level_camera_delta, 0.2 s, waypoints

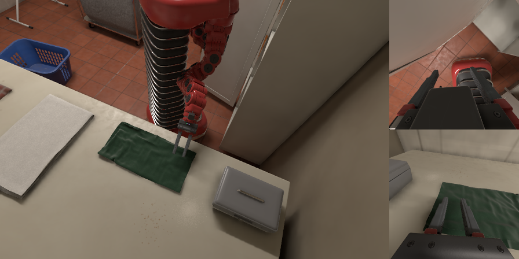R 30 794 374, -25 43 -86, -96 0 28, 31. L 335 1053 1437, 0 100 0, 38 0 -92, 80. Camera 1750, 10 84 53, 99 -12 0

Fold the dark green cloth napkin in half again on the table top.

R528531491500493500500 L500500500500500500500
